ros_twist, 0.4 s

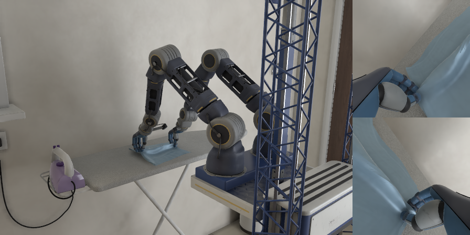R 744 -43 896, 1 -2 -100, 100 3 1, 2, tips 14 34 102, 18 47 104, 4 49 104, -10 46 103. L 725 175 925, 0 0 -100, -100 -8 0, 0, tips 13 -36 102, 17 -48 104, 3 -46 105, -10 -44 102. Camera -620 1012 1498, 76 -60 -25, -62 -79 0

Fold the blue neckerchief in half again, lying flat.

right_twist: {linear: {x: -0.027, y: -0.004, z: 0.053}, angular: {x: 0.05, y: 0.01, z: 0.00}}
right_gripper: {position: 0.000}
right_thumb: {thumb_x: 0.000, thumb_y: 0.005, thumb_z: 0.000}
right_index: {index_x: 0.000, index_y: 0.000, index_z: 0.000}
right_middle: {middle_x: 0.000, middle_y: -0.004, middle_z: 0.001}
right_ring: {ring_x: 0.000, ring_y: -0.005, ring_z: 0.000}
left_twist: {linear: {x: 0.000, y: 0.000, z: 0.000}, angular: {x: 0.00, y: 0.00, z: 0.00}}
left_gripper: {position: 0.000}
left_thumb: {thumb_x: 0.000, thumb_y: 0.000, thumb_z: 0.000}
left_index: {index_x: 0.000, index_y: 0.000, index_z: 0.000}
left_middle: {middle_x: 0.000, middle_y: 0.000, middle_z: 0.000}
left_ring: {ring_x: 0.000, ring_y: 0.000, ring_z: 0.000}
